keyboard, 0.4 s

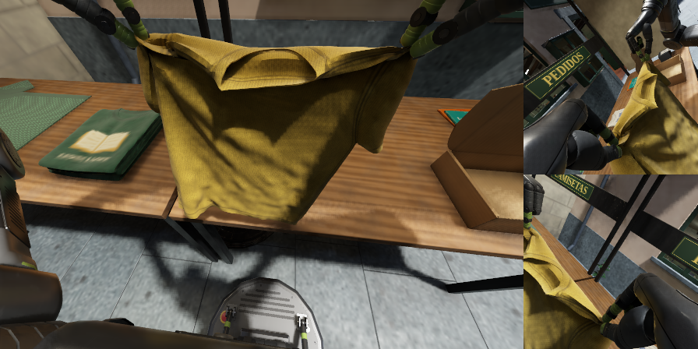R 153 54 211, -29 91 29, -35 -39 85, 0, tips 13 38 125, 17 51 126, 6 45 63, -10 42 56, -22 42 51. L -146 53 244, 35 92 17, -84 39 -38, 0, tips 15 -40 125, 16 -54 126, 6 -45 63, -10 -43 56, -22 -42 51. Base. Camera 1293, -1 79 61, 100 1 0

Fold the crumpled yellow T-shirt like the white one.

R> d3 f48 w32 k2 e4 l4 L> d2 f48 w22 k2 q1 j3 index -1 0 0
